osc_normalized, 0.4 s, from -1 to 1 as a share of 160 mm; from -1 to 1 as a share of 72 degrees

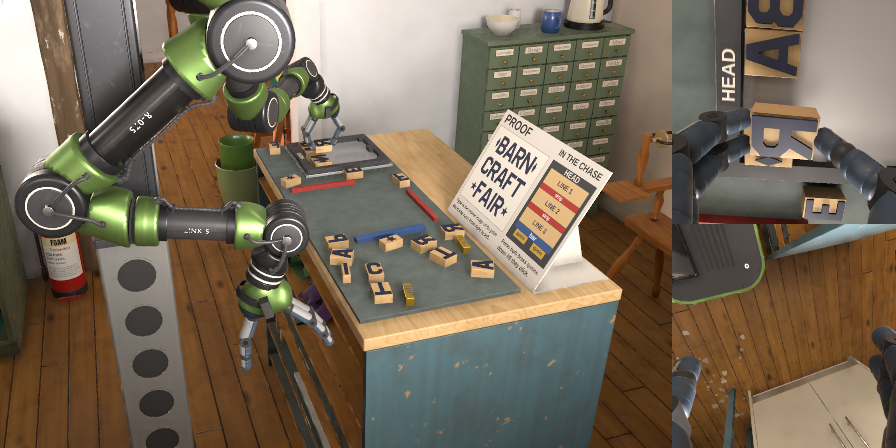R 108 -222 96, 27 -3 -96, 96 -11 27, 126, tips 0 -75 146, 12 74 147, -12 74 147. L 446 717 85, 0 17 -99, 100 1 0, 45, tips 0 31 145, 12 -31 147, -12 -31 147. Base. Camera -107 -1227 876, 26 85 -47, 96 -29 -1

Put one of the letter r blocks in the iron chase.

[0.000, -0.002, -0.001, 0.000, 0.000, 0.000, -1.00, 0.000, 0.000, 0.000, 0.000, 0.000, 0.000, 0.000, 0.000, 0.000, 0.000, -0.004, 0.003, 0.000, 0.000, 0.000, 0.52, 0.000, 0.000, 0.000, 0.000, 0.000, 0.000, 0.000, 0.000, 0.000, -0.001, 0.100, 0.000]
